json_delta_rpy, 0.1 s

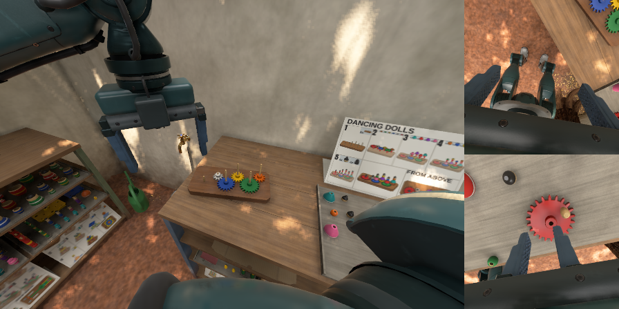R 34 -558 96, 1 0 -100, -72 -70 0, 33. L 352 -14 377, 0 0 -100, 0 -100 0, 110. Base. Camera 108 -33 551, 72 -30 -62, -39 -92 0

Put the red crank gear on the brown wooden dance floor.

{"right": {"position": {"x": -3.4, "y": -1.0, "z": -10.9}}}
